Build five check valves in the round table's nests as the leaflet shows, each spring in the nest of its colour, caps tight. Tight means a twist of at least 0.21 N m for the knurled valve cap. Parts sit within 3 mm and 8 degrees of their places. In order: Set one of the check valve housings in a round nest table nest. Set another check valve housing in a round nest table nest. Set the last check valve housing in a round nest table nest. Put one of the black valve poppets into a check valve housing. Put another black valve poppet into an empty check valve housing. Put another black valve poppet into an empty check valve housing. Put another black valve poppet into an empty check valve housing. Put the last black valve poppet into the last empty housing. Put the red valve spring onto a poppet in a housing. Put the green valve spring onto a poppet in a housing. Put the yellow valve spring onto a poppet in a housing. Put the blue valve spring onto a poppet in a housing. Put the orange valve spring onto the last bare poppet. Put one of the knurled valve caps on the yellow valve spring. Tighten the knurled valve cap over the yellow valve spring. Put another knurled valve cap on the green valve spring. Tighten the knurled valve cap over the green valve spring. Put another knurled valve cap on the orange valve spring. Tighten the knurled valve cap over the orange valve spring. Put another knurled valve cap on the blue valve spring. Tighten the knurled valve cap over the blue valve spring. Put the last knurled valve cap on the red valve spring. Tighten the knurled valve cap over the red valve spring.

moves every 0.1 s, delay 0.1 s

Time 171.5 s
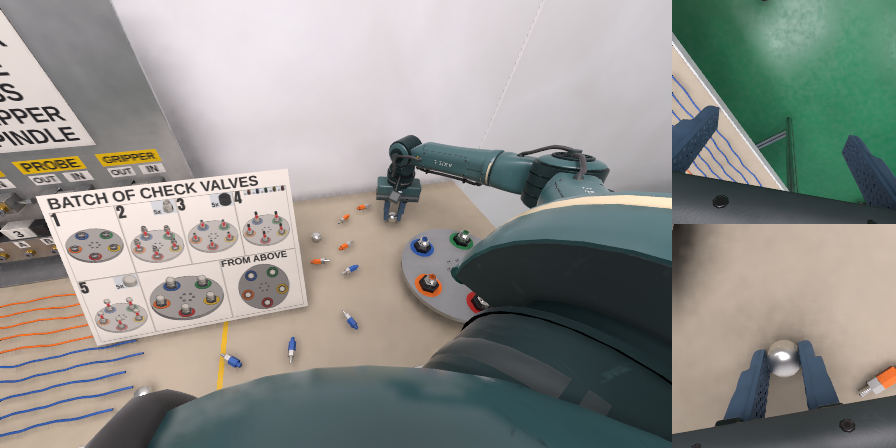C544 R538629388502600500400502507027e583557330 L381570211500600501447501415110e395541144 E466545

R513478489
R519475484499498500500
R522474479499497500500
R523474477500497500500
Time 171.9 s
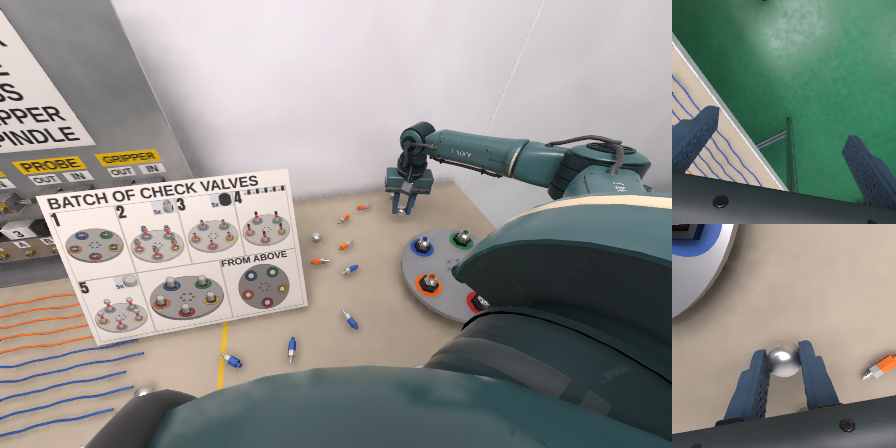C544 R544618384502600500400502505027e590551326 L381570211500600501447501415110e395541144 E466545

R524477475500498500500
R526485474499498500500
R529493472499498500500
R530497470499498500500
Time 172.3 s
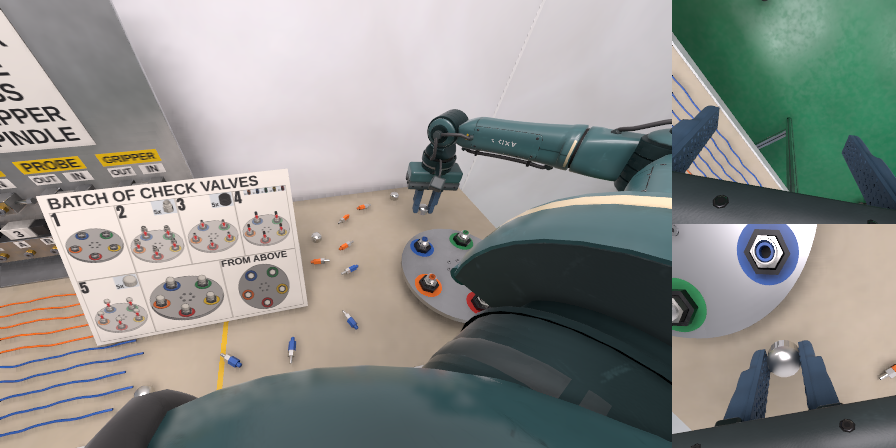C544 R554609373502600500400502501027e601541316 L381570211500600501447501415110e395541144 E466545

R529499469499498500500
R529499469500498501500
R529498470500498500500
R529499469500498500500
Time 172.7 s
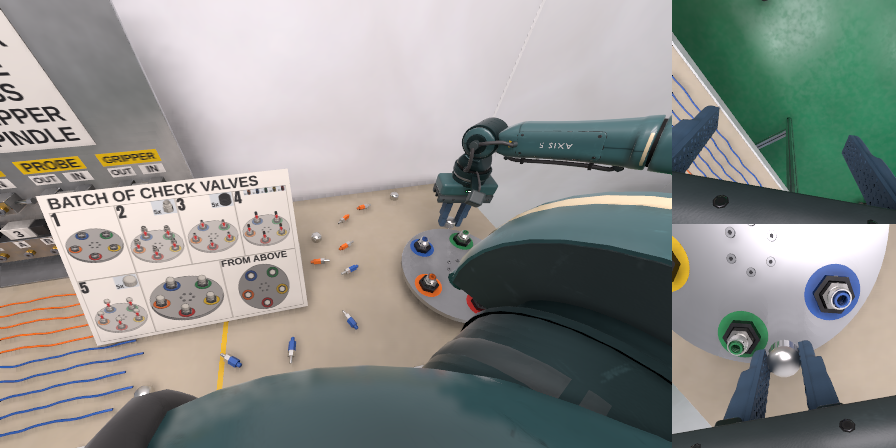C544 R567608360502600500400502498027e609529303 L381570211500600501447501415110e395541144 E466545

R529500469499498500500
R531500468499498500500e506479467
R530500469500498500500e505481467
R527499472500498500500e503483470
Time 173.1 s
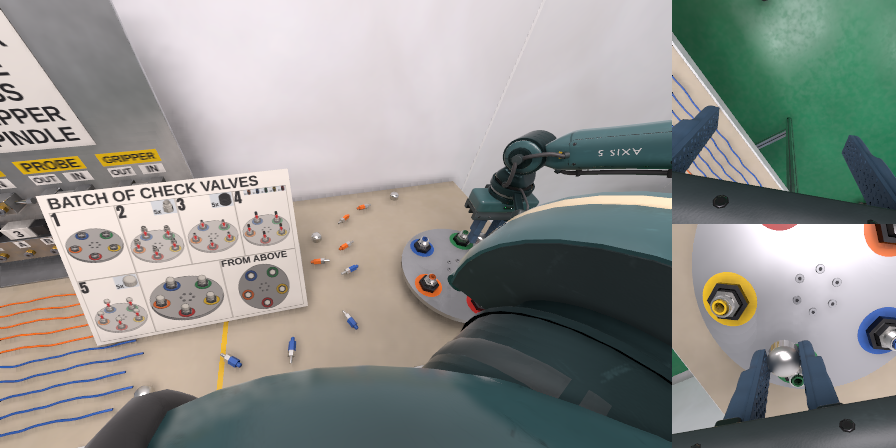C544 R580608346502600499400502495027e613518289 L381570211500600501447501415110e395541144 E466545

R523500476
R515505484
R508508492
R503508498
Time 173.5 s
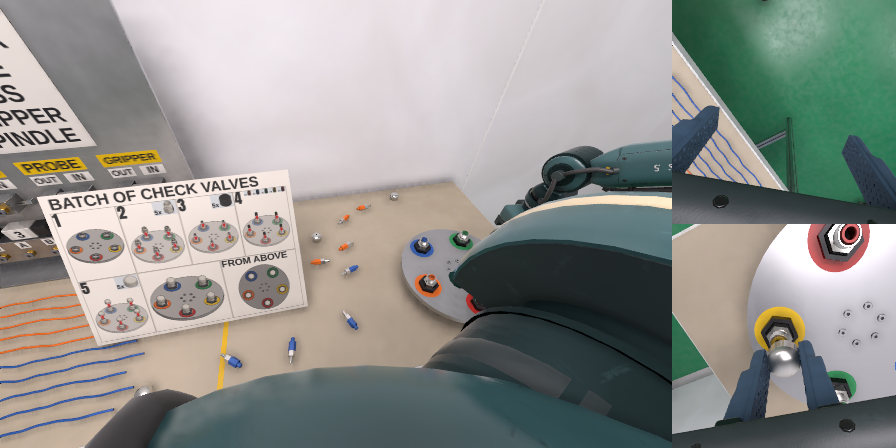C544 R597609333502600500400502495027e620513276 L387571210500600501446501416110e401542143 E466545

R501506500
R500503500
R500501500
hold
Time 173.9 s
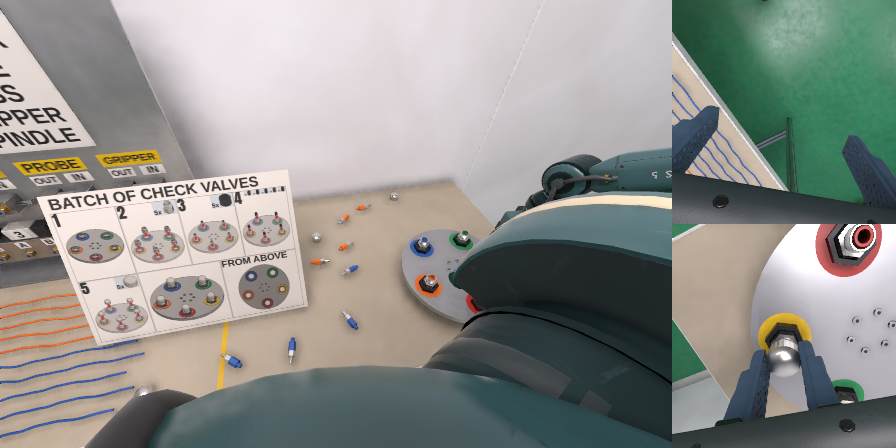C544 R598612332502600499400502495027e620514276 L387571210500600501446501416110e401542143 E466545

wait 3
R500501501500499500500
R500502502
R500502501
R500502501
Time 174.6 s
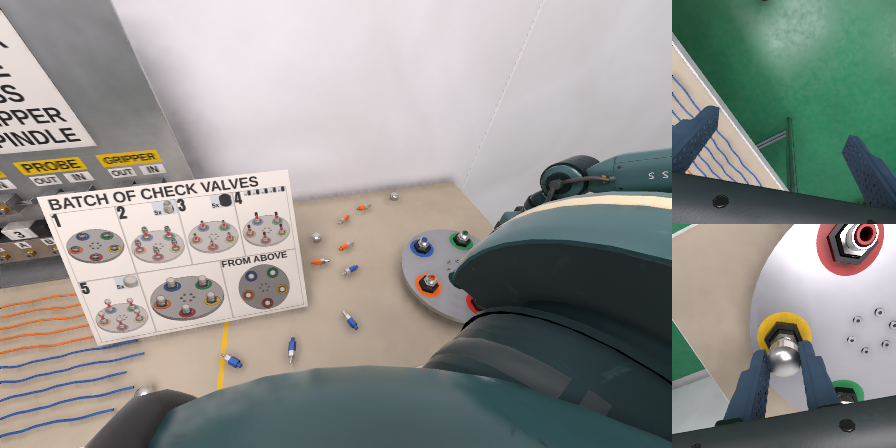C544 R598613333502600499400502494027e620514277 L387571210500600501446501416110e401542143 E466545

R499502500
R500502500
R500502500
R500502500
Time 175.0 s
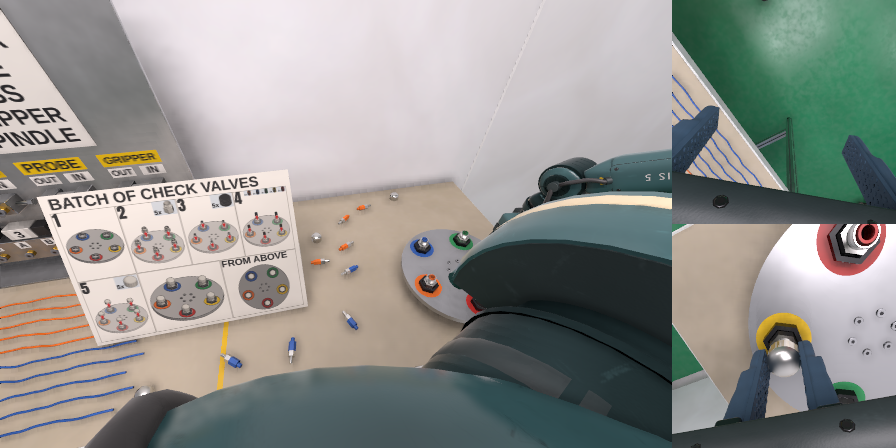C544 R598614333502600499400502494027e620514278 L387571210500600501446501416110e401542143 E466545

R500502500
R500502500
R500502500
R500502500
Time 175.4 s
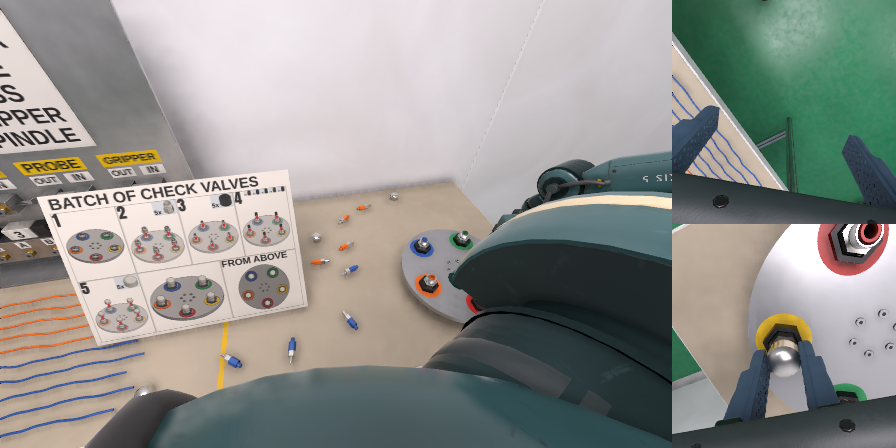C544 R598615333502600499400502494027e620515278 L387571210500600501446501416110e401542143 E466545

R500502500
R500502500
R500502500
R500503500
R500500500
hold
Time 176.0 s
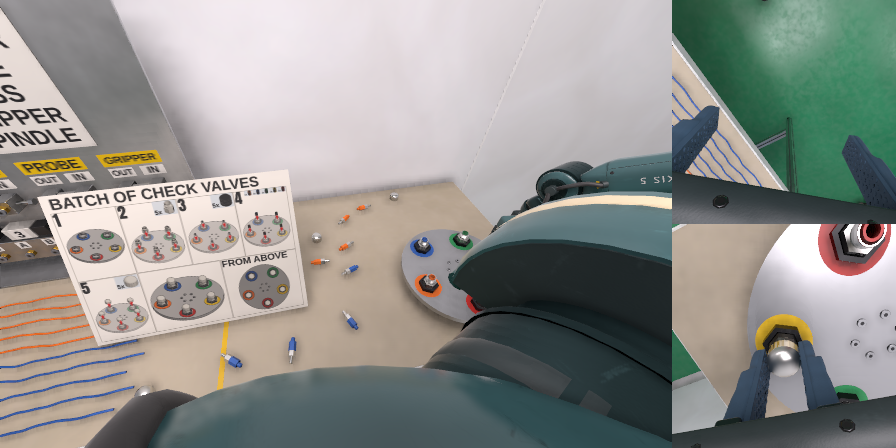C544 R594614337502600500400502493027e617513283 L384570213500600501447501415110e398541146 E466545

hold
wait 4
R500501500500509500500
R500501500500521500500
R500501500500528500500
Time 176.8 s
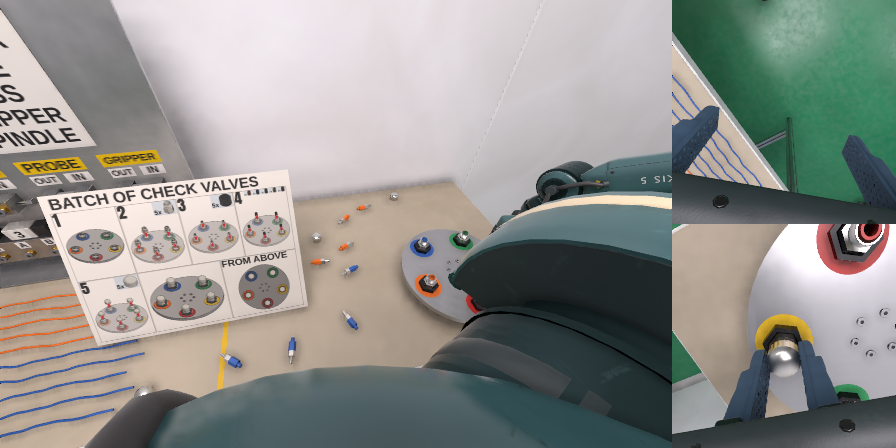C544 R598615333502600499400502499027e620515279 L387571210500600501446501416110e401542143 E466545

R500502500500530500500
R500502500500530500500
R499502500500530500500
R499501501500530500500
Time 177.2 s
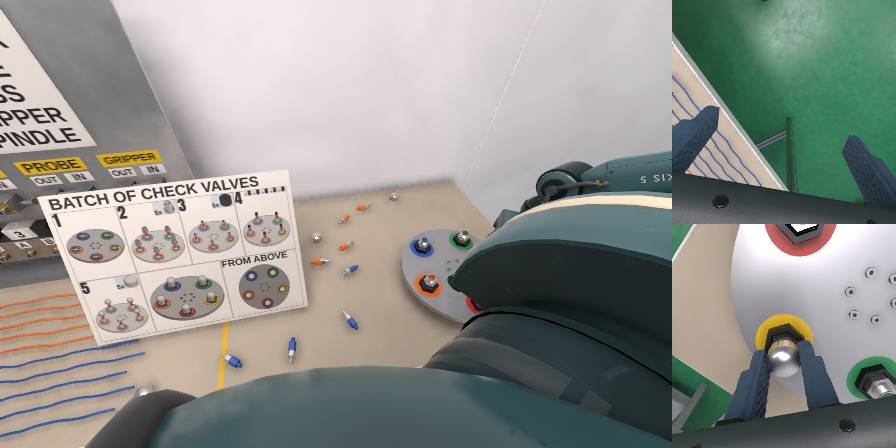C544 R598615333502600499409502541027e620514280 L387571210500600501446501416110e401542144 E466545

R499501501500530501500
R500502501500530501500
R499502501501530500500
R499502501501530500500
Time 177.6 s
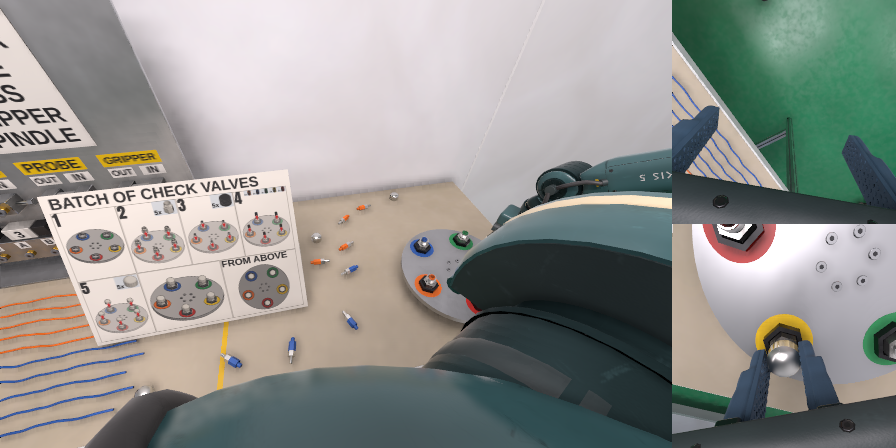C544 R598615333501600498432502573027e619513280 L387571210500600501446501416110e401542143 E466545

R499501501500530500500
R500501501500529501500
R500502501501530500500
R499502501501530500500
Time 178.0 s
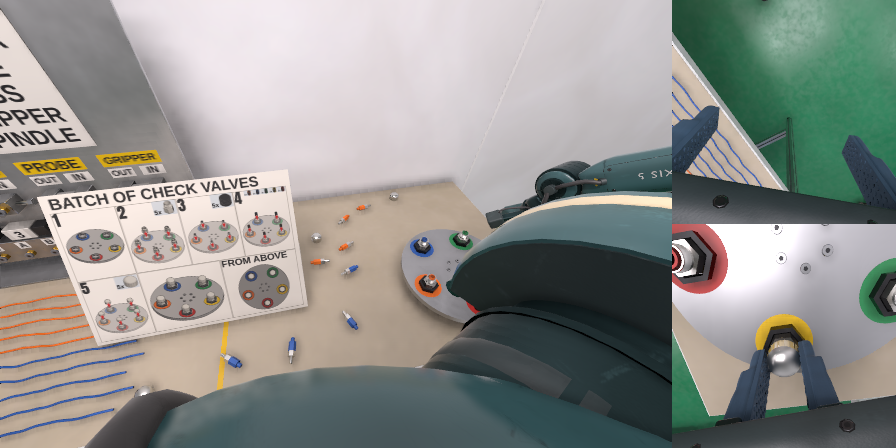C544 R598615333501600498470502595027e619512281 L387571210500600501446501416110e401542143 E466545

R500501501500529500500
R500501501500530501500
R500502501501530500500
R500502501501530500500
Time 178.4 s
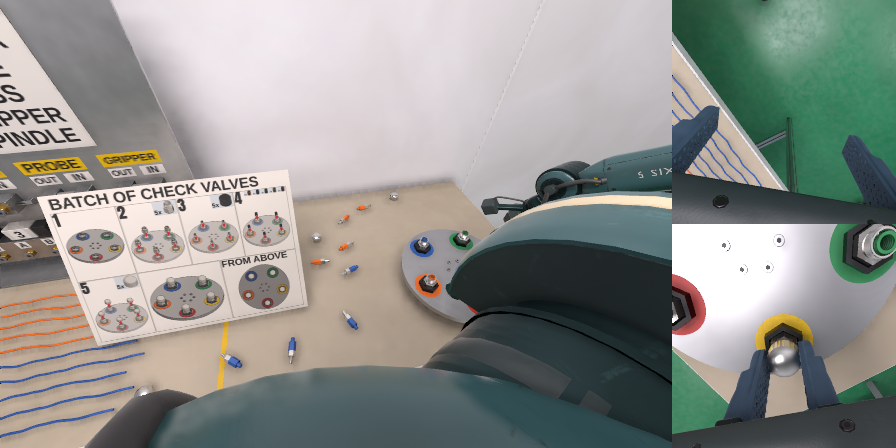C544 R598616333499600498520502598027e618511282 L387571210500600501446501416110e401542143 E466545

R500501502500530500500
R500501502500529500500
R500502501501530500500
R500502501501530500500
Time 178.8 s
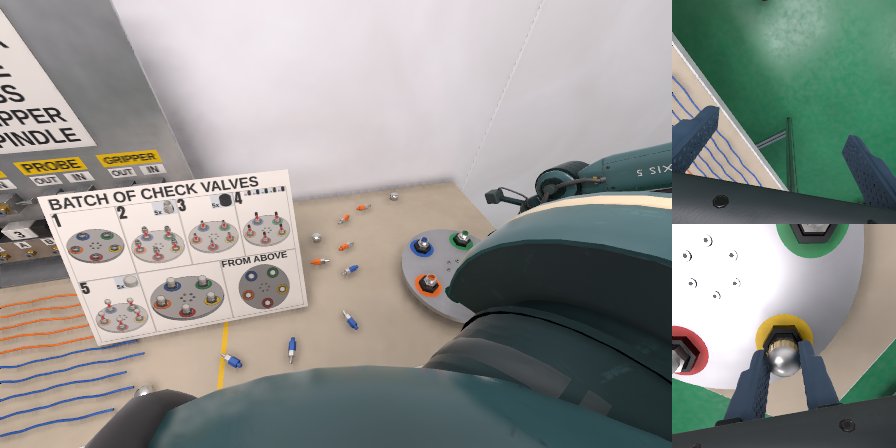C544 R598616333499600498561502580027e617509283 L387571210500600501446501416110e401542143 E466545

R500501502500530500500
R500501502500530500500
R500502501501530500500
R500502501501530500500
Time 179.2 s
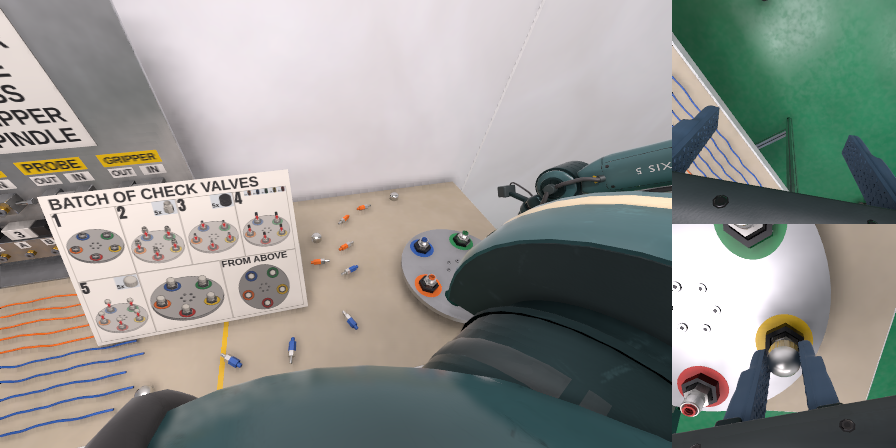C544 R598616333498600499586502550027e616508284 L387571210500600501446501416110e401542144 E466545

R501501502500530500500
R501501501500530500500
R501501501501530500500
R501502501501530499500
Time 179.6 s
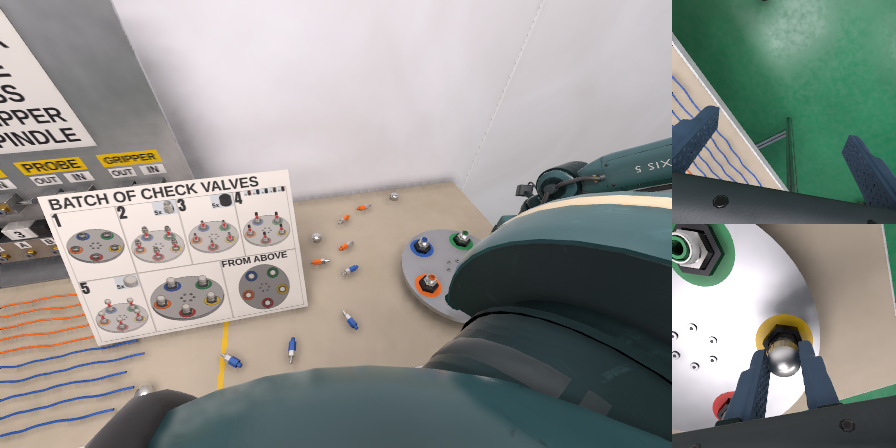C544 R598616333498600500600502502027e615507285 L387571210500600501446501416110e401542144 E466545

R501501501500529499500
R501501501500529500500
R501502501500530500500
R501501501500530500500
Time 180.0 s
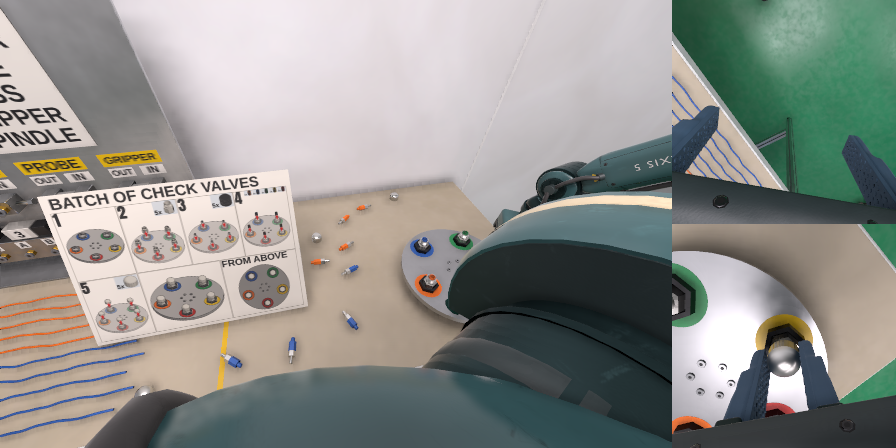C544 R598616333498600501591502458027e614505287 L387571210500600501446501416110e401542144 E466545

R501501501500531500500
R501502501500530499500
R501502501500529499500
R501501501500530500500
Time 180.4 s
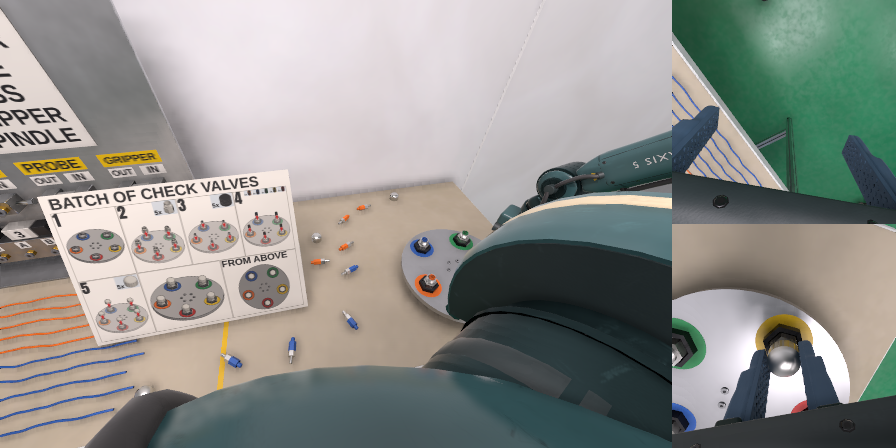C544 R598616333499600501563501423027e613503289 L387571210500600501446501416110e401542144 E466545

R501501501500530500500
R501502500500530500500
R501502500500530499500
R501501500500530499500
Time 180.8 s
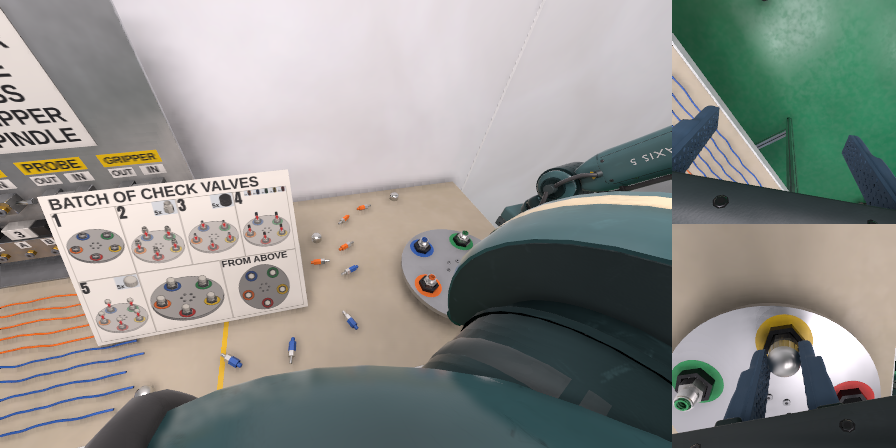C544 R598616333500600501524501403027e611502290 L387571210500600501446501416110e401542144 E466545

R501501500500529500500
R501502500500530500500
R501502500500530500500
R501501500500530500500
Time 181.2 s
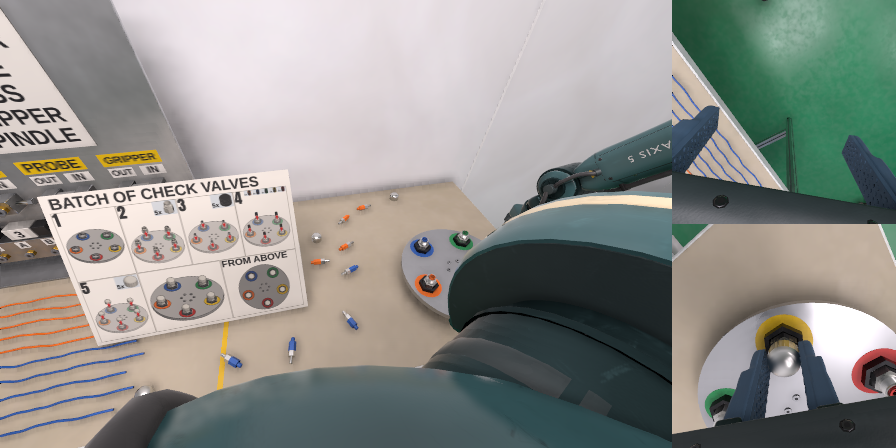C544 R598616333500600502479502402027e608499293 L387571210500600501446501416110e401542143 E466545

R500501500500530500500
R500501500500521500500
hold
R500501500500502500500
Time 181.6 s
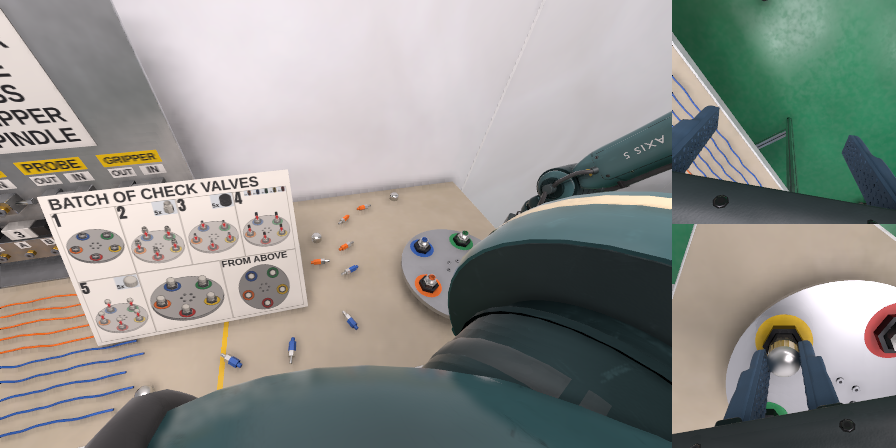C544 R598616333501600501443502418027e606497295 L387571210500600501446501416110e401542143 E466545

hold
hold
R501502500500499500514
R501502500500499500508
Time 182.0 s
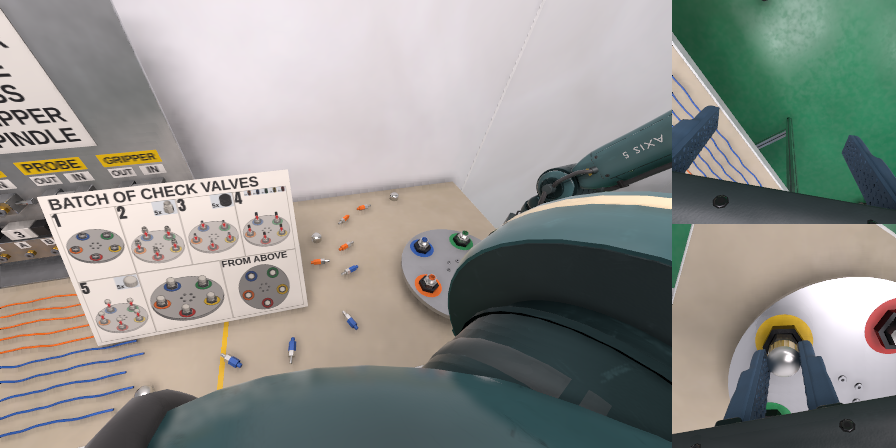C544 R598616333501600501441502419027e605497296 L387571210500600501446501416110e401542143 E466545

hold
R500500500
hold
R499499501
R499500501500499500500
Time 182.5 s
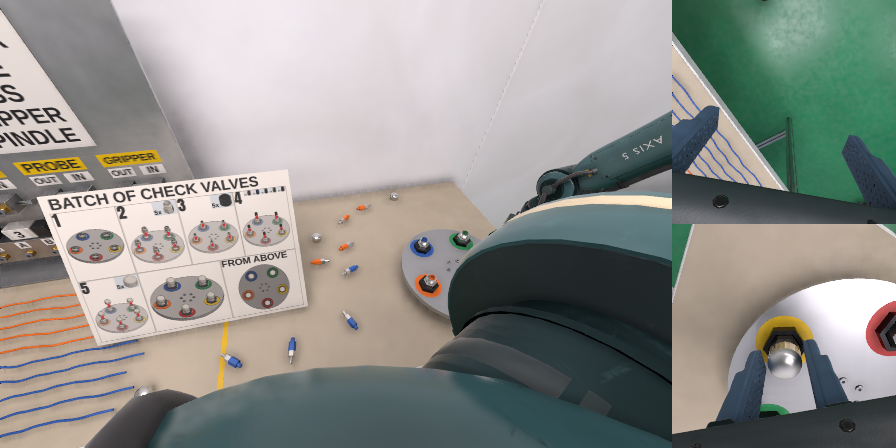C544 R598616333501600501441502419035e605497296 L387571210500600501446501416110e401542143 E466545

R500500501500484500500
R500500500500463500500
R500500500500450500500
R499500500500447500500e511509490
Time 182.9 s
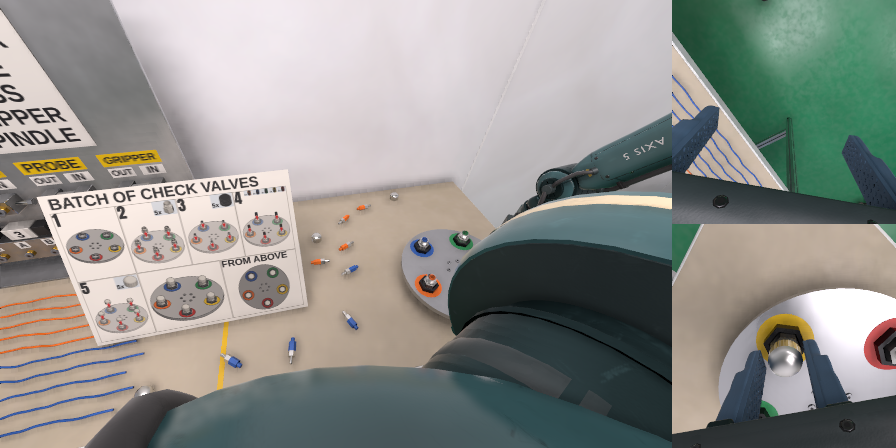C544 R598616333501600502456502410035e607498294 L387571210500600501446501416110e401542143 E466545

R500500500500448500500e510509490
R500500500500447500500e509508492
R501500500500446499500e507507493
R500500500500446500500e506507494
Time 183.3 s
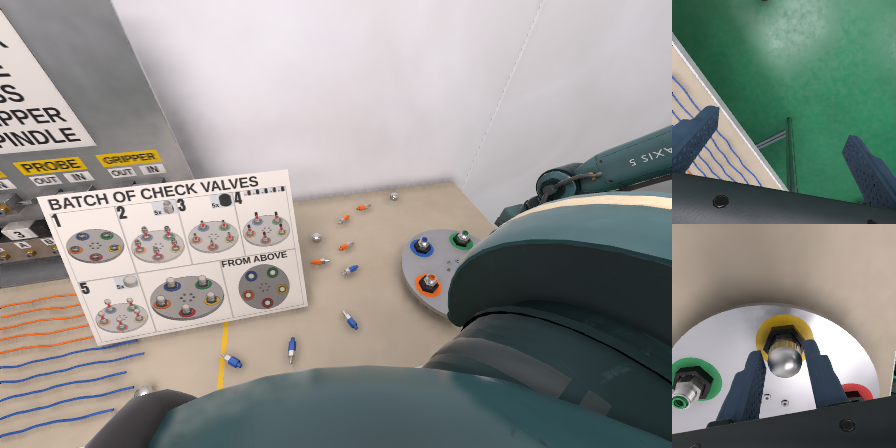C544 R598616333499600502533502405035e611502290 L387571210500600501446501416110e401542143 E466545

R500501499500447500500e506507494
R500500500500447500500e505506495
R500500500500447500500e504506495
R500500501500447500500e504505495
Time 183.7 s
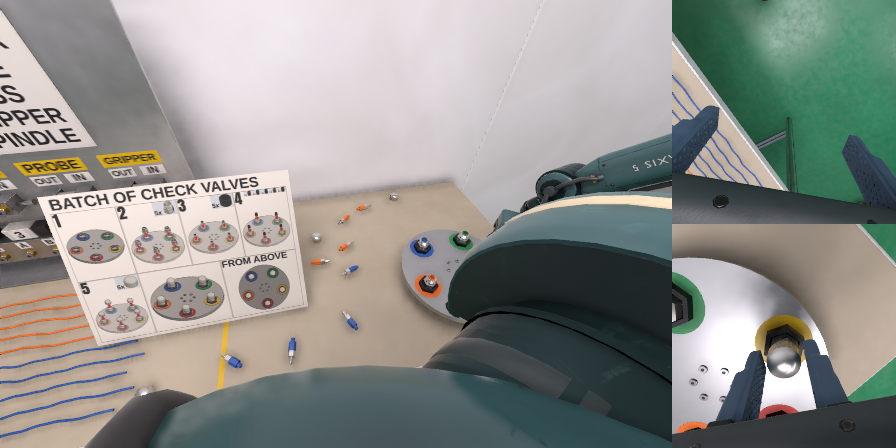C544 R598616333499600501595502467035e614505287 L387571210500600501446501416110e401542143 E466545

R500500500500447500500e504505496
R500500500500447500500e504505496
R500500500500447500500
R500500500500447500500
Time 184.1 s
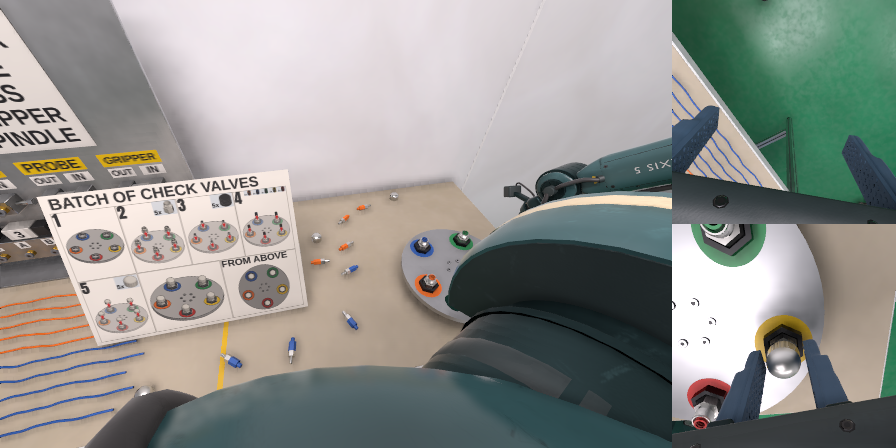C544 R598616333498600500593502536035e616507285 L387571210500600501446501416110e401542143 E466545

R500500500500446500500
R500500499500447500500
R500500500500447500500
R500500500500447500500e504506496
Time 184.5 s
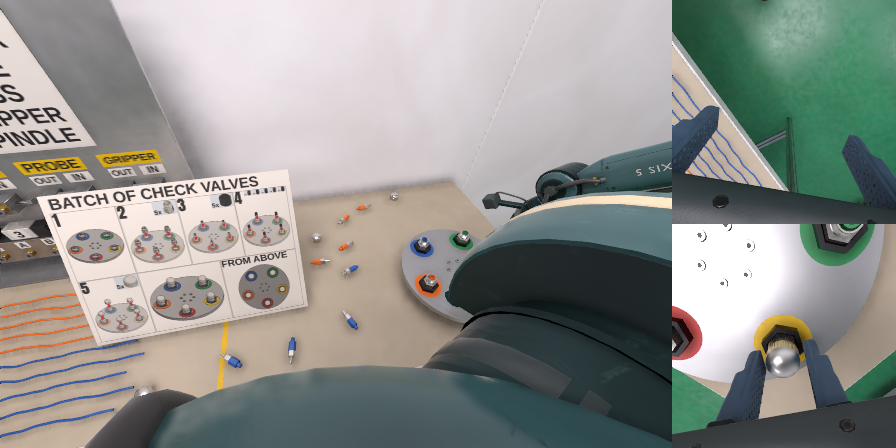C544 R598616333499600499530501596035e616508284 L387571210500600501446501416110e401542143 E466545

R500500500500446500500e504506496
R500500500500447500500e503505497
R500500500500447500500e502504498
R500500500500446500500e502504498
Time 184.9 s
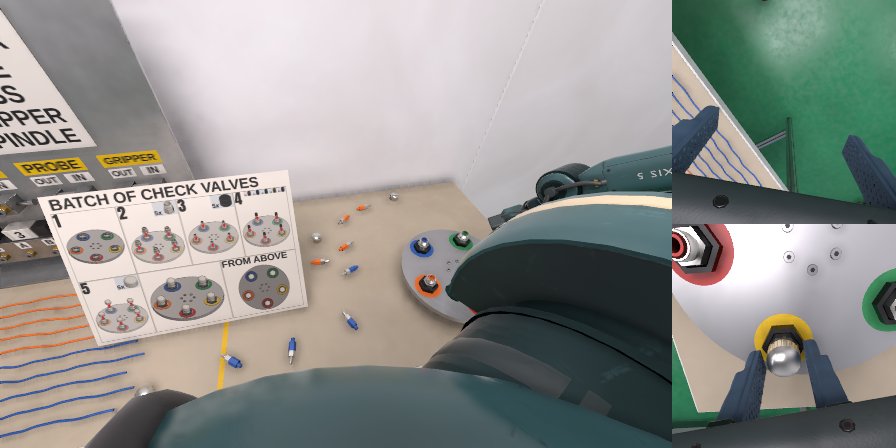C544 R598616333500600499462501592035e618510282 L387571210500600501446501416110e401542143 E466545

R500500500500447500500e502504498
R500500500499448500500e501503498
R500500500500463500500e501502499
R500500500500484500500e500501499
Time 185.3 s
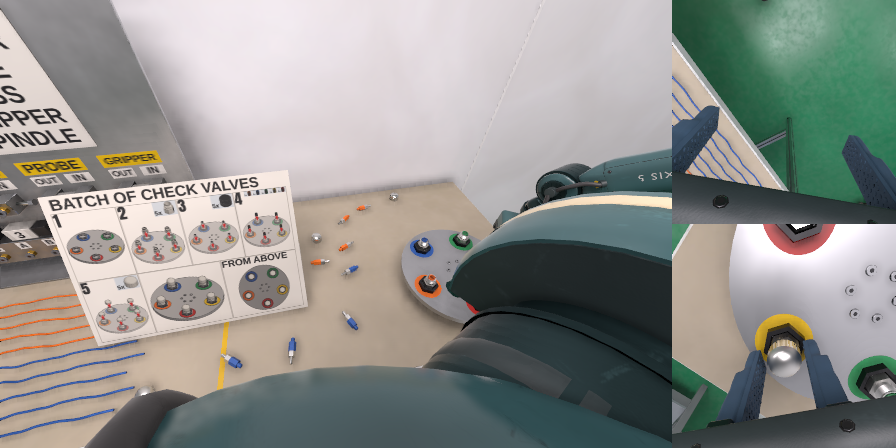C544 R598616333501600499404501528035e619512281 L387571210500600501446501416110e401542143 E466545

R500500500500496500500
hold
R500499500500500500488
R500500500
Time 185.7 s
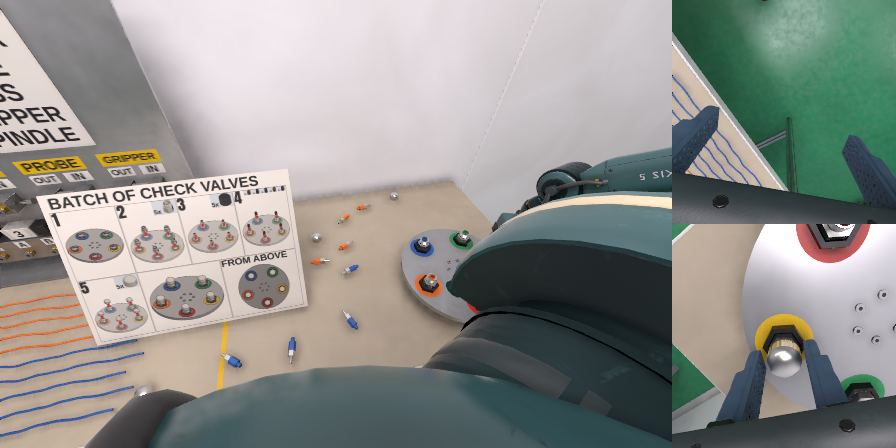C544 R591615336501600499401502512035e612511284 L381570211500600501447501415110e395541144 E466545

hold
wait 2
R500500500500501500495
hold
R500500500500500500500
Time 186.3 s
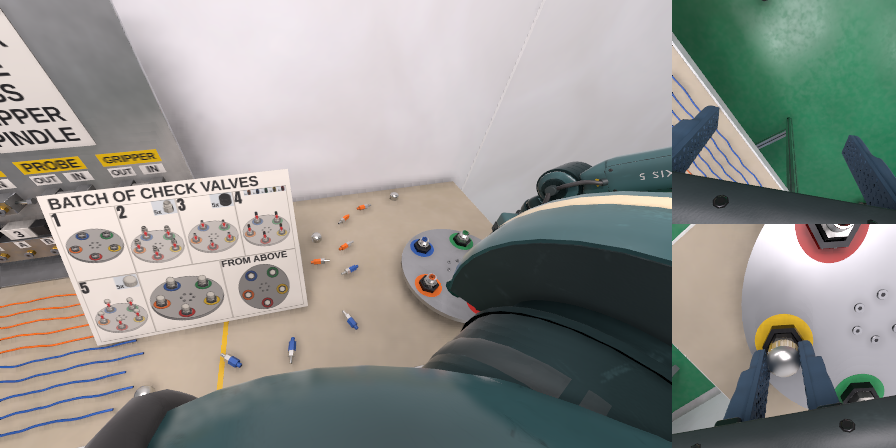C544 R591615336501600499401501513027e612511284 L381570211500600501447501415110e395541144 E466545

hold
hold
R500501500500508500500
R500502500500520500500
R500503500500527500500
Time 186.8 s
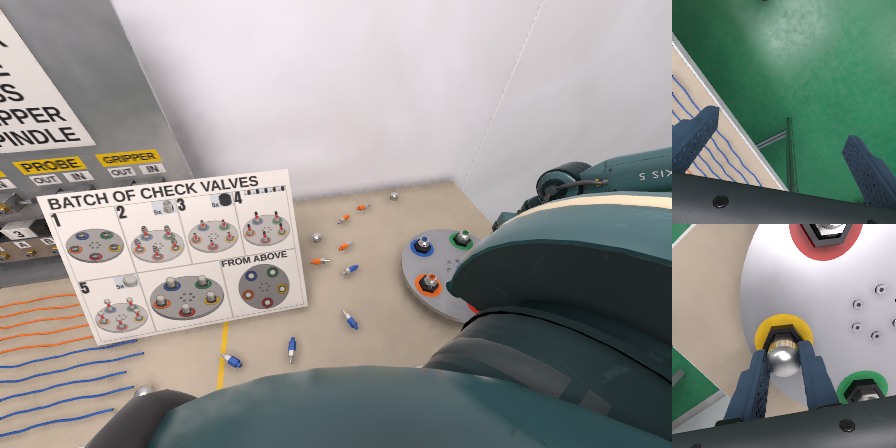C544 R591615336502600499402502521027e612511284 L381570211500600501447501415110e395541144 E466545

R500502500500529500500
R500502500500529500500
R500502500500529500500
R500502500500529500500
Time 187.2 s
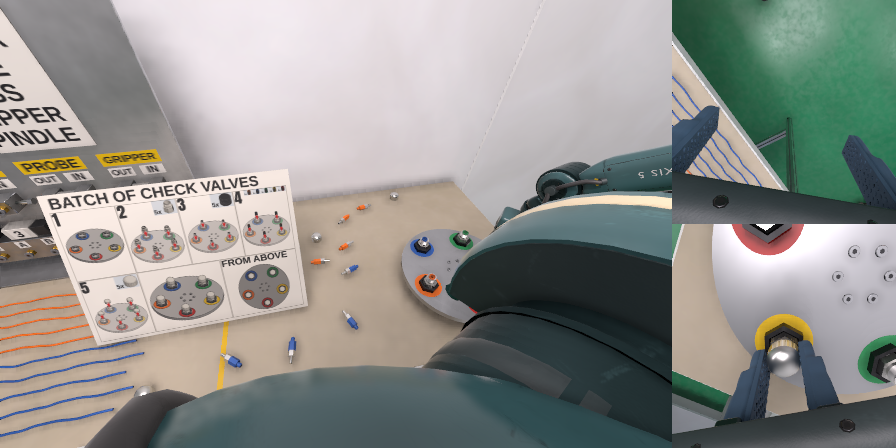C544 R591615336501600499420502560027e611510285 L381570211500600501447501415110e395541144 E466545

R500502500500529500500
R500502500500529500500
R500502501500530500500
R500502501500530500500
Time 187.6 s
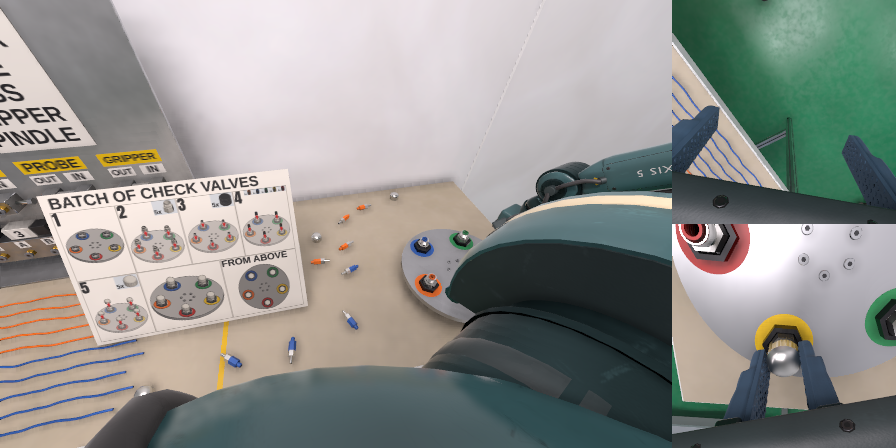C544 R591615336501600498452502588027e610509286 L381570211500600501447501415110e395541144 E466545

R500502501500529500500
R500502501501529500500
R500502501501529500500
R500502501500529500500
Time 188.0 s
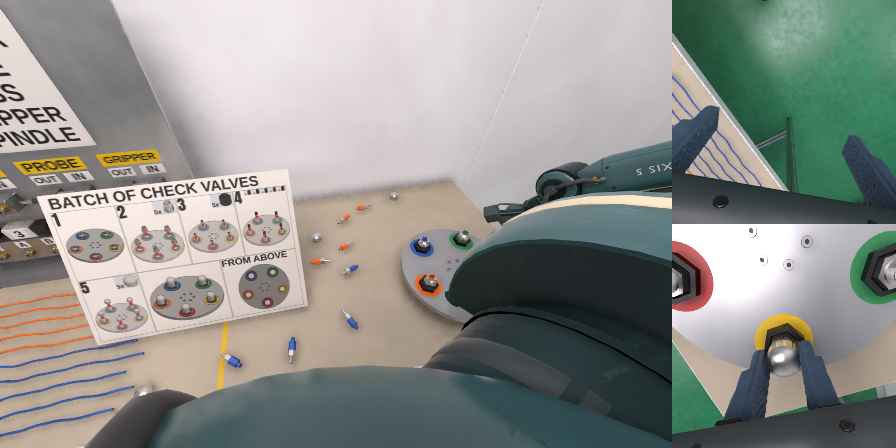C544 R592612334500600498489502599027e610504285 L381566210500600501447501415110e395538143 E466545

R500502501500529500500
R500502501501529500500
R500502501501530500500
R500501501500529500500
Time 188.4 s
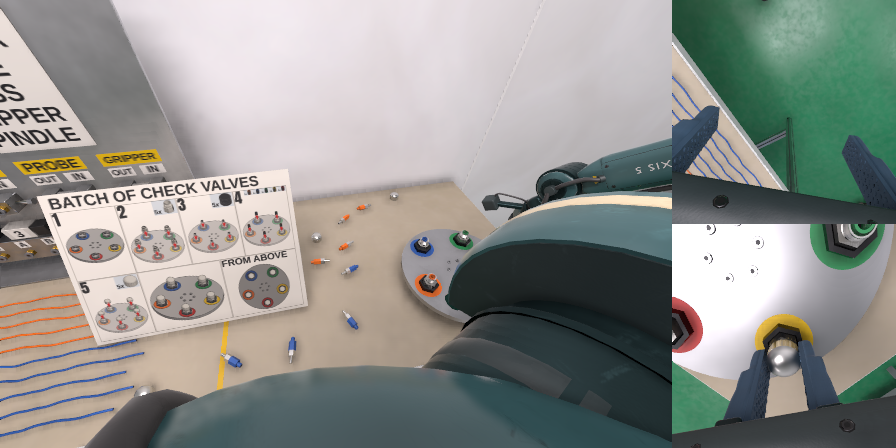C544 R592612333499600499537502593027e609503286 L381566210500600501447501415110e395538143 E466545

R500501501500529500500
R500502501500529500500
R500502501501529500500
R500502501501529500500
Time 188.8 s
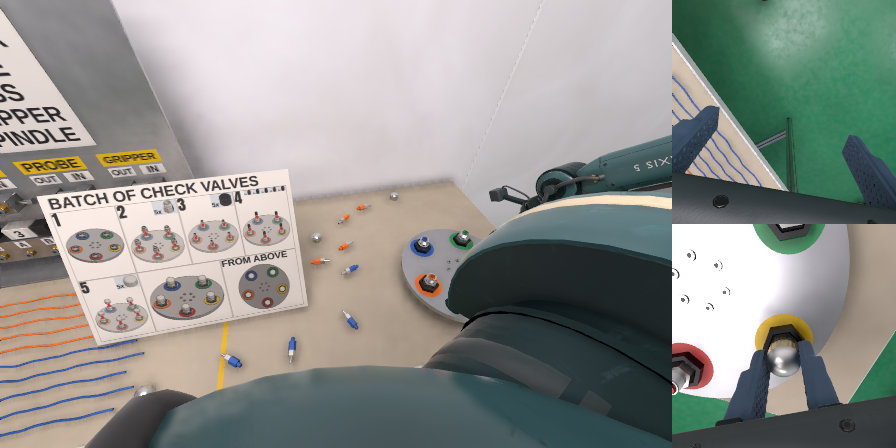C544 R592612333499600499572502569027e608501287 L381566210500600501447501415110e395538143 E466545

R500502501500529500500
R500501501500530500500
R500502501500530500500
R500502501500529500500
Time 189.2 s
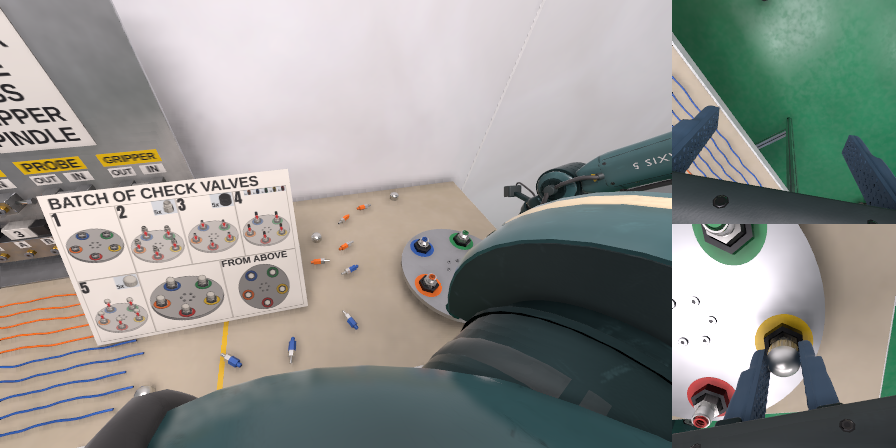C544 R591615336498600500595502532027e606503291 L381570211500600501447501415110e395541144 E466545

R500502501500528500500
R500501501500529500500
R500502501500529499500
R501502501500529499500
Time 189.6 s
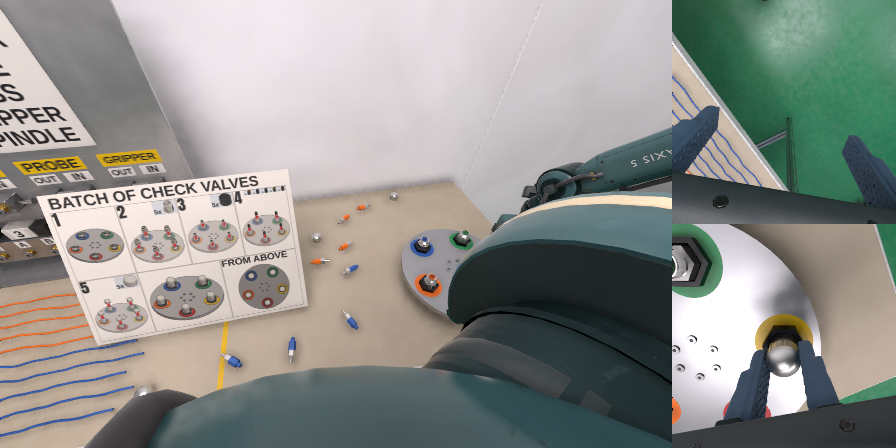C544 R591615336498600500600502495027e605502293 L381570211500600501447501415110e395541144 E466545

R501502501500529500500
R501502501500529500500
R501502501500529500500
R501501501500530500500
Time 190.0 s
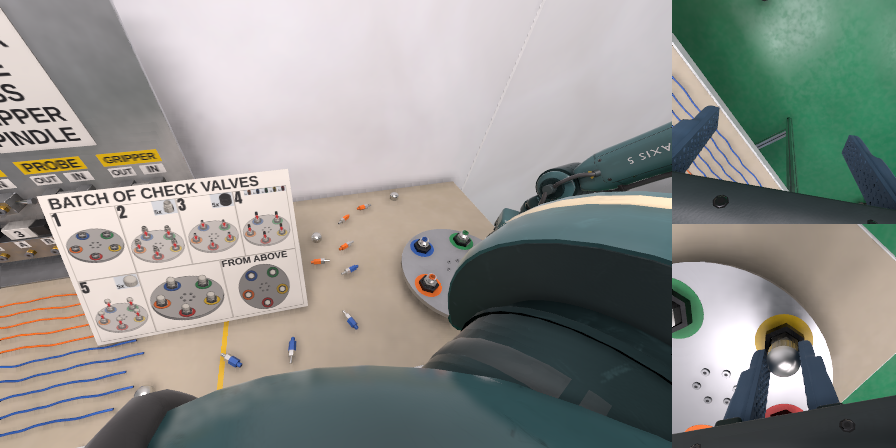C544 R591612333498600501586502448027e604496292 L381566210500600501447501415110e395538143 E466545

R501502501500529499500
R501502501500528499500
R501501501500528500500
R501502501500529500500
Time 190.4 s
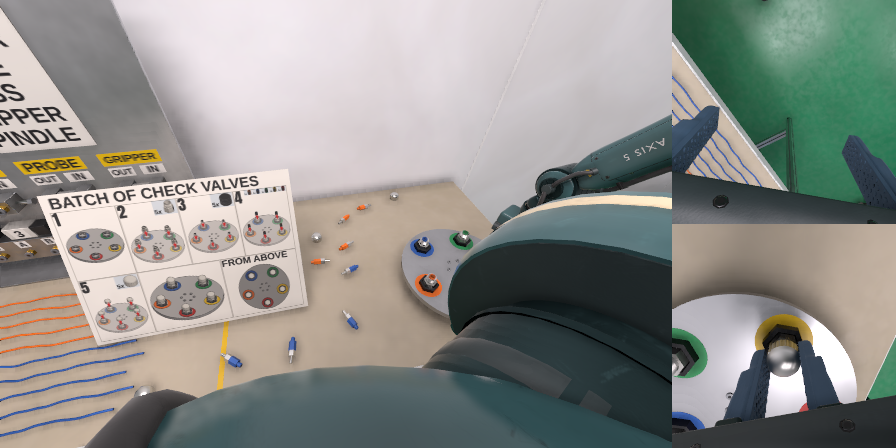C544 R591612333499600501561501420027e601494295 L381566210500600501447501415110e395538143 E466545

R501502501500529499500
R501502501500530499500
R501501501500529500500
R501502501500529500500
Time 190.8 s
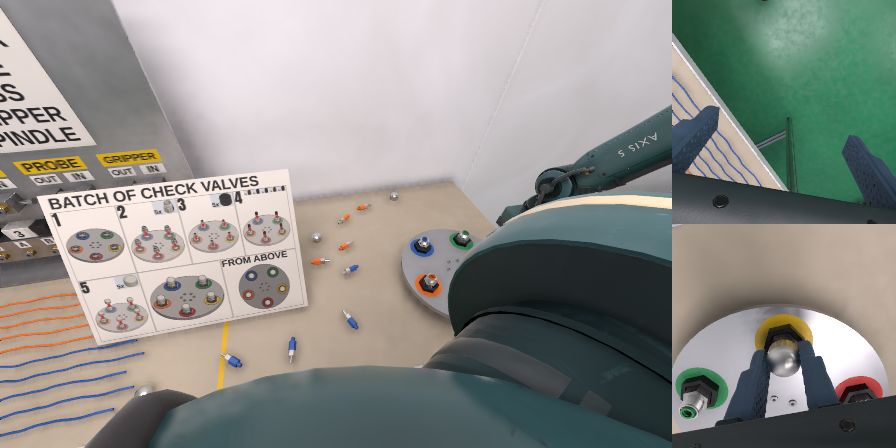C544 R590615336500600501521501402027e597496300 L381570211500600501447501415110e395541144 E466545

R501502500500529500500
R501502500500529499500
R501501501500528499500
R501502501500529500500
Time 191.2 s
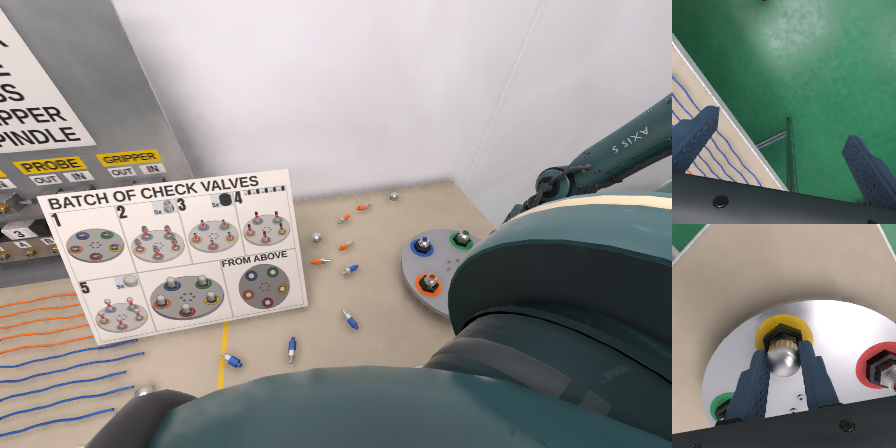C544 R590615336501600501474502404027e593494303 L381570211500600501447501415110e395541144 E466545

R501502500500529500500
R501502500500521500500
hold
hold
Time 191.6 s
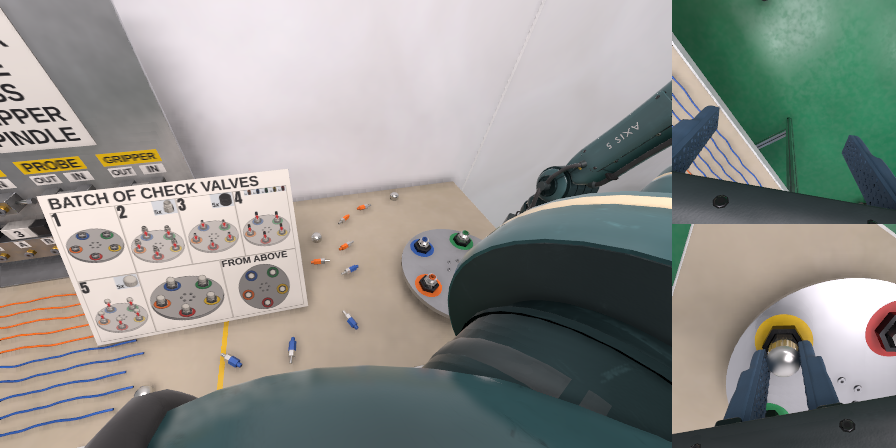C544 R591615336501600501443502418027e590492306 L381570211500600501447501415110e395541144 E466545

R500500500
hold
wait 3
R500500500500500500514
R500500500500500500508
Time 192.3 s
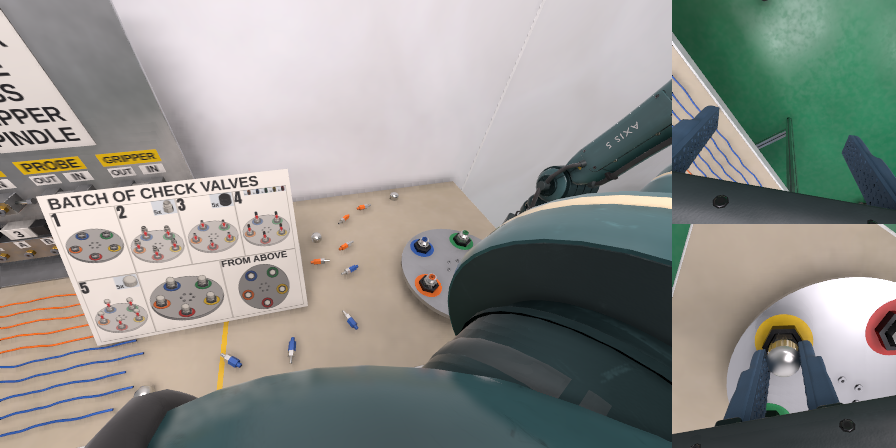C544 R590615336501600501443502418027e590492306 L381570211500600501447501415110e395541144 E466545

hold
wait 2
R501501500
R501501501500489500500
R500501501500468500500
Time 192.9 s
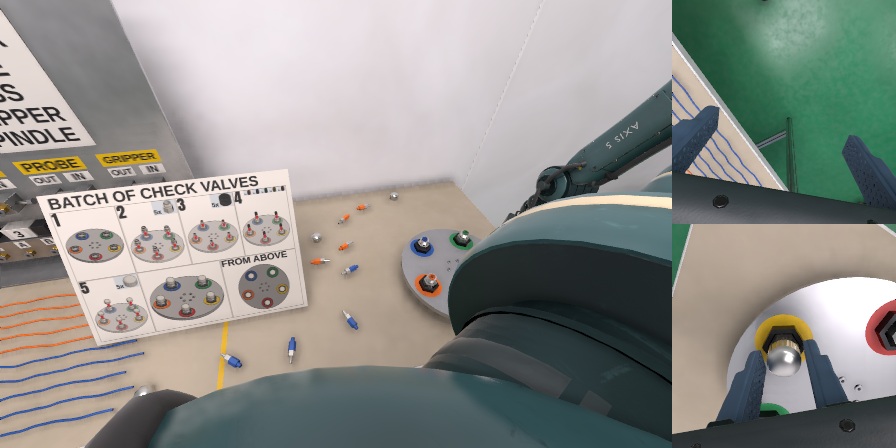C544 R591615336501600501443502418035e590492306 L381570211500600501447501415110e395541144 E466545

R500500500500453500500
R500500499500448500500
R500500500500448500500
R499500500500448500500
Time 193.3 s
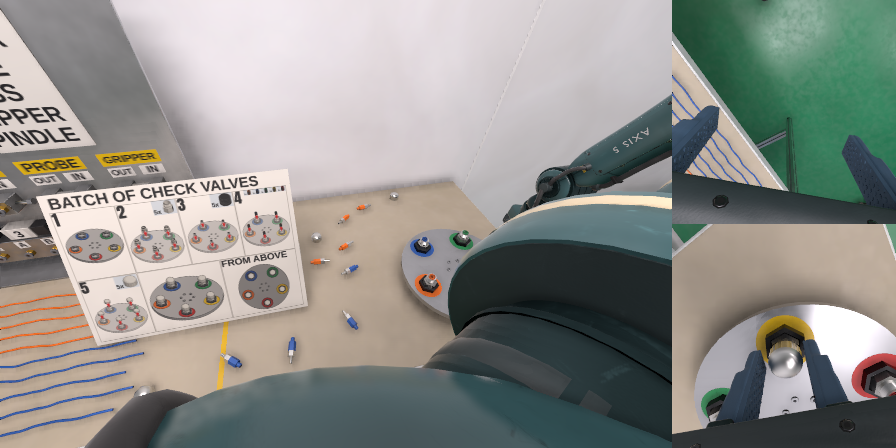C544 R591615336500600502500502400035e594495302 L381570211500600501447501415110e395541144 E466545

R500500500500449500500e514509487
R500500500500448500500e513509487
R500500500500448500500e511508490
R500500500500448500500e510507491
